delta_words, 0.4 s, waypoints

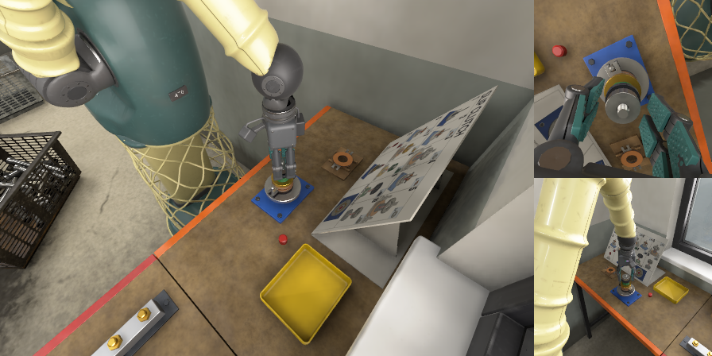R 4 446 393, 1 100 2, -12 -1 99, 57. Base. Camera 588, -6 79 61, 100 7 0

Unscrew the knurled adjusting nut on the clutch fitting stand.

R right 1 tipaway 0 close 40 B501500500
